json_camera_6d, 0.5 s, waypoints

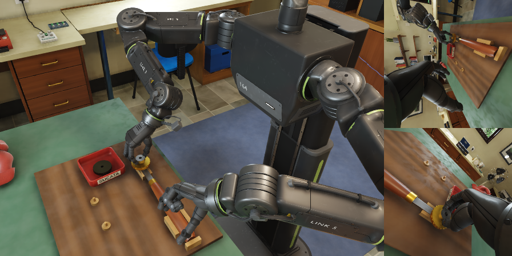R -151 87 954, -2 78 62, -88 29 -39, 17, tips 7 25 103, 21 55 105, 5 55 105, -8 36 47, -18 35 42. L -38 183 638, -63 75 22, 43 57 -70, 70, tips 13 2 105, 20 -80 105, 5 -80 105, -8 -34 56, -18 -33 50. Base. Camera 723, 1 -78 -62
{"right": {"position": [-0.151, 0.087, 0.954], "rotation": [0.483, 0.551, -0.681, -0.876, 0.290, -0.386], "gripper": 0.017, "thumb": [0.007, 0.025, 0.103], "index": [0.021, 0.055, 0.105], "middle": [0.005, 0.055, 0.105], "ring": [-0.008, 0.036, 0.047], "little": [-0.018, 0.035, 0.042]}, "left": {"position": [-0.038, 0.183, 0.638], "rotation": [0.653, 0.346, 0.673, 0.426, 0.567, -0.705], "gripper": 0.070, "thumb": [0.013, 0.002, 0.105], "index": [0.020, -0.080, 0.105], "middle": [0.005, -0.080, 0.105], "ring": [-0.008, -0.034, 0.056], "little": [-0.018, -0.033, 0.050]}, "base": [0.000, 0.000, 0.000]}

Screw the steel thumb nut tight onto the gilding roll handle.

{"right": {"position": [-0.150, 0.087, 0.953], "rotation": [0.475, 0.555, -0.683, -0.880, 0.286, -0.379], "gripper": 0.023, "thumb": [0.007, 0.022, 0.104], "index": [0.021, 0.058, 0.105], "middle": [0.006, 0.058, 0.105], "ring": [-0.008, 0.035, 0.048], "little": [-0.018, 0.035, 0.042]}, "left": {"position": [-0.037, 0.183, 0.638], "rotation": [0.660, 0.341, 0.670, 0.426, 0.564, -0.707], "gripper": 0.070, "thumb": [0.013, 0.002, 0.105], "index": [0.020, -0.080, 0.105], "middle": [0.005, -0.081, 0.105], "ring": [-0.008, -0.034, 0.056], "little": [-0.017, -0.033, 0.051]}, "base": [0.000, 0.000, 0.000]}
